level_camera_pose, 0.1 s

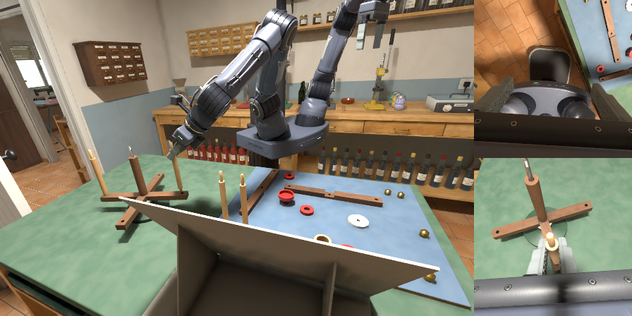R -216 254 615, -67 71 20, 29 0 96, 15. L 455 -10 839, 0 100 0, -79 0 -61, 110. Base. Camera 459, -3 42 91, 100 7 0
R446563404433571520529500596015 L614498460500600500421500439110 B500500500

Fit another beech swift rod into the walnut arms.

R447565404433571520529500596000
